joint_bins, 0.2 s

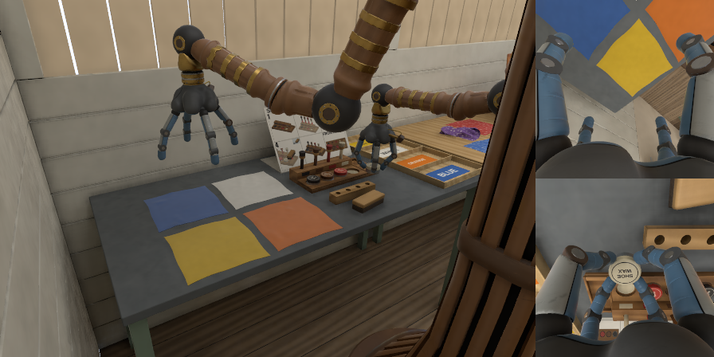R joints -5 1 -2 88 0 -88 -38, 538 -186 86, 0 0 -100, 71 70 0, 49, tips 0 -33 179, 33 0 179, 0 36 179, -35 0 179. L joints 25 16 7 99 -2 -114 57, 558 526 298, 0 0 -100, 0 -100 0, 195, tips 0 110 179, 110 0 179, 0 -110 179, -110 0 179. Torso joints 693. Base. Camera -364 844 640, 78 -46 -42, -51 -86 -1

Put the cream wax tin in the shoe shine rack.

128 141 128 112 128 130 127 44 128 128 128 128 128 128 128 128 128 128 128 128 128 128 128 128 128 128 128 255 128 128 128 128 128 128 128 128 128 128 128 128 128 128 128 128
